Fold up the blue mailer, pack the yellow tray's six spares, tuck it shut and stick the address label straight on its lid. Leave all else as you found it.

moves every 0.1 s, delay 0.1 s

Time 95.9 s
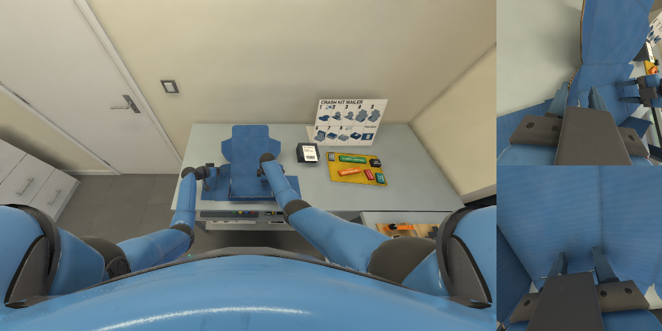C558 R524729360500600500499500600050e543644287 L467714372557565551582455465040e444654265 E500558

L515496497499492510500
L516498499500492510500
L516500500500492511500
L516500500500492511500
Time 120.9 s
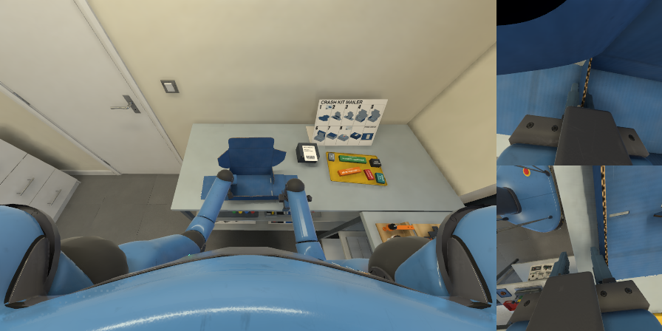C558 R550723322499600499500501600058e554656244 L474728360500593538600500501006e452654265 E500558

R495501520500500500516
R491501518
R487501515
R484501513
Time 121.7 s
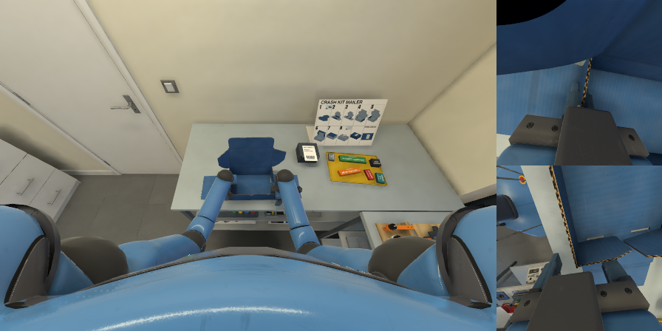C558 R538723333500600499500501600074e552656256 L474728360500593538600500501006e452654265 E500558

R481500503
R480501501500499500497
R480501500
R481500497500500501497
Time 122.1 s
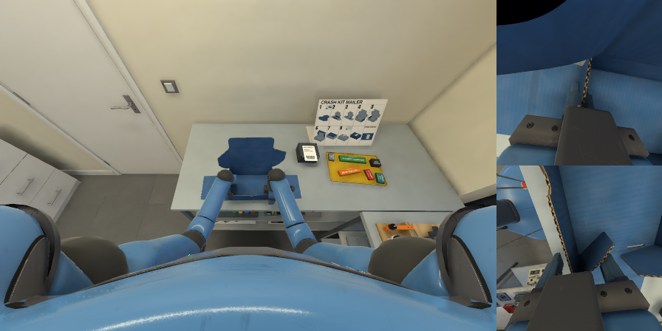C558 R529723333500600499500501600068e550655257 L474728360500593538600500501006e452654265 E500558

R483500496
R488501496500500500497
R493501498
R496501500499500500497
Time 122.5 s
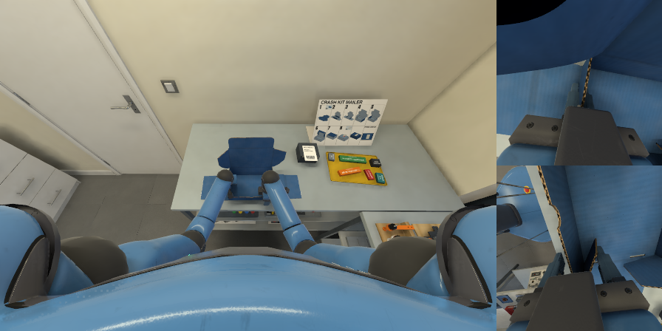C558 R524723330500600500500500600062e549656256 L474728361500593538600500501006e452654265 E500558

hold
R500501502499500501497
hold
R500501502500500500497
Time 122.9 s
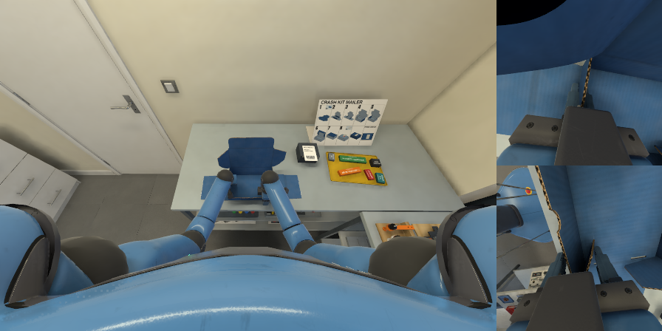C558 R523723330499600499500501600056e549655256 L474728360500593538600500501006e452654265 E500558

hold
R500502502500500500497
hold
R500501502499500500497
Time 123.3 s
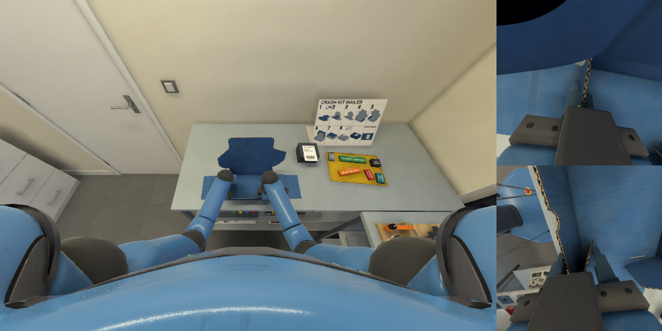C558 R523723330499600500500500600050e549656256 L474728360500593538600500501006e452654265 E500558

hold
R500501502500500500497
hold
R500501502500500500497
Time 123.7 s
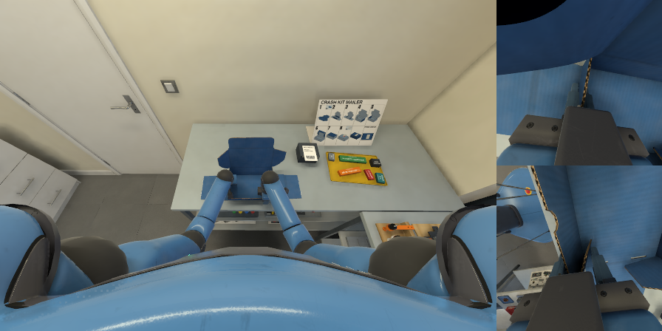C558 R524723330499600500500500600044e549656256 L474728360500593538600500501006e452654265 E500558

hold
R500501502499500500497
hold
R500501503500500500497
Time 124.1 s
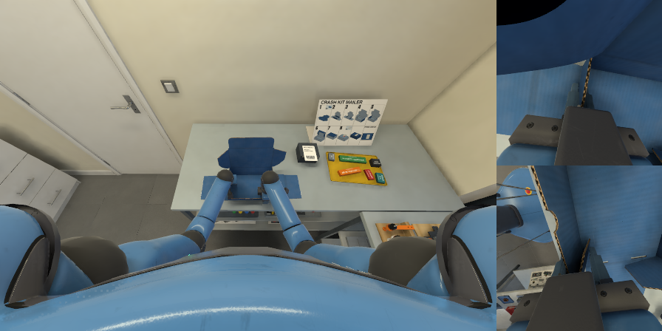C558 R524723330499600499500501600038e549656256 L474728360500593538600500501006e452654265 E500558

hold
R500501502499500500497
hold
R500501502500500500497
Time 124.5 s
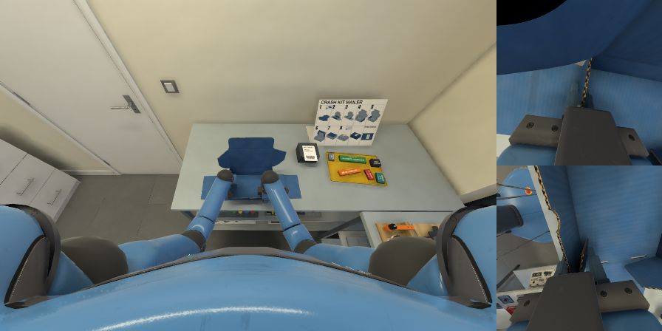C558 R524723330499600499500501600032e549655256 L474728360500593538600500501006e452654265 E500558

hold
R500501502500499500497
hold
R500501502499500500497
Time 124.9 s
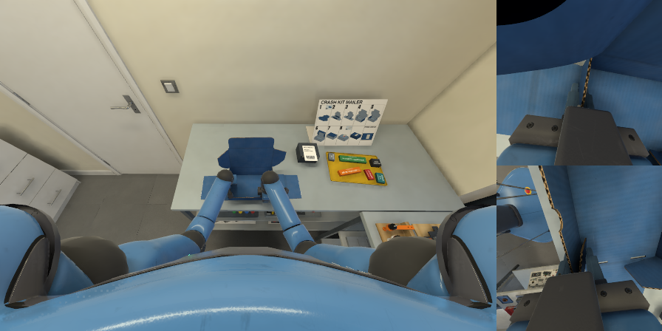C558 R524723330499600500499500600026e549656256 L474728360500593538600500501006e452654265 E500558

hold
R500501502500500500497
hold
R500502501499500500500
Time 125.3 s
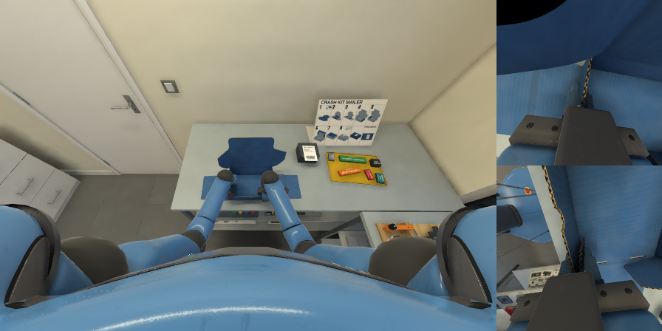C558 R524723330499600500500500600021e549656256 L474728360500593538600500501006e452654265 E500558

hold
hold
R500502501499500500523
hold
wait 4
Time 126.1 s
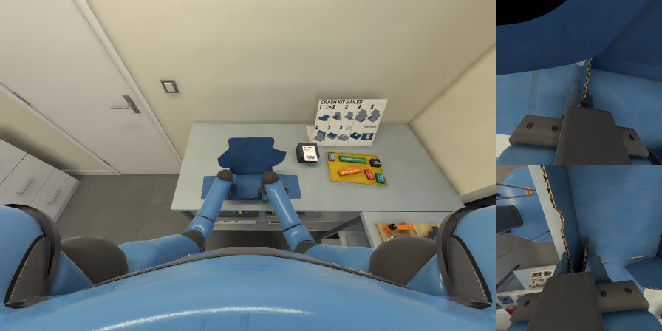C558 R524723330499600499500501600044e549656256 L474728360500593538600500501006e452654265 E500558

R502501504
R505501506
R510501508500500500517
R517501509
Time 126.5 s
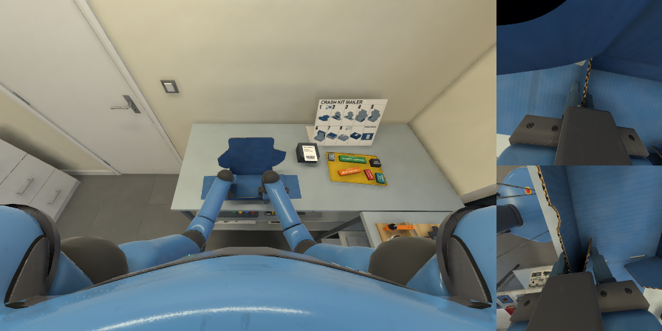C558 R525723331499600499500501600044e550655257 L474728360500593538600500501006e452654265 E500558

R523502507500500500529
R527501505
R527501502499500499520
R527502498
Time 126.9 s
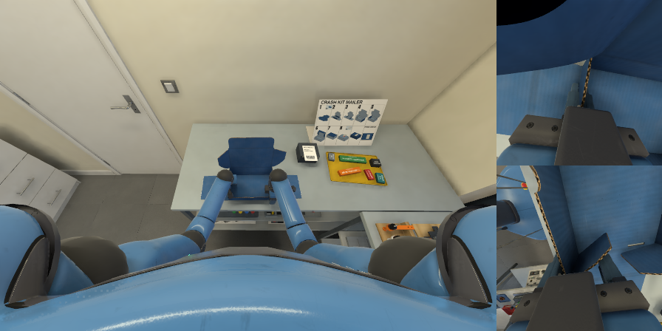C558 R536723333499600499500501600075e551656256 L474728360500593538600500501006e452654265 E500558

R526503495500501500496
R524501495500504500500
R522500498500509499500
R518500504499514499508
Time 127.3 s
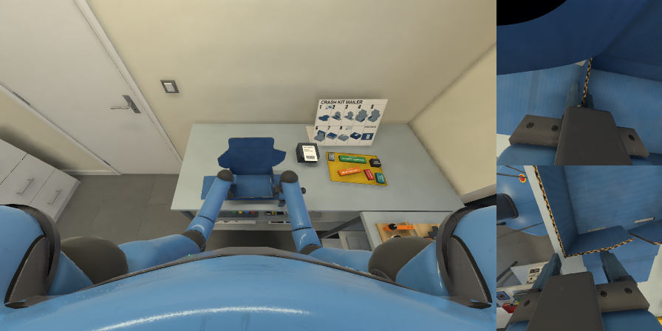C558 R547723330499600499504501600076e553656252 L474728361500593538600500501006e452654265 E500558

R514500508499517500504
R513500511500517500500
R513500511500517499506
R513499511499518499500
